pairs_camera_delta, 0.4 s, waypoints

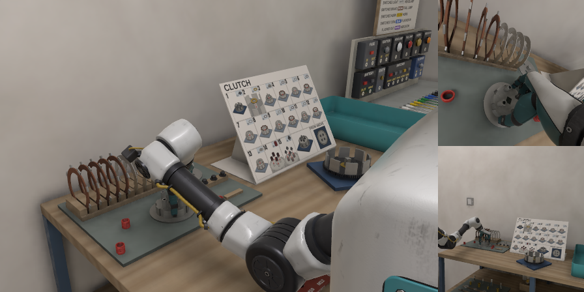R -114 134 951, 1 93 38, -21 -37 91, 49, tips 15 1 125, 15 87 126, 6 43 74, -10 40 66, -22 39 59. Base. Camera 512, -1 -93 -37

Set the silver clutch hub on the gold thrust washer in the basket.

position x=+0 y=-2 z=-1 rotation rx=-0.6 ry=+0.3 rz=+0.1 grip=-17 thumb thumb_x=+3 thumb_y=+44 thumb_z=-7 index index_x=+4 index_y=-42 index_z=-10 middle middle_x=+0 middle_y=+0 middle_z=-5 ring ring_x=+0 ring_y=+0 ring_z=-5 little little_x=+2 little_y=+0 little_z=-4 | base forward=+0 left=+0 turn_left=+0.0
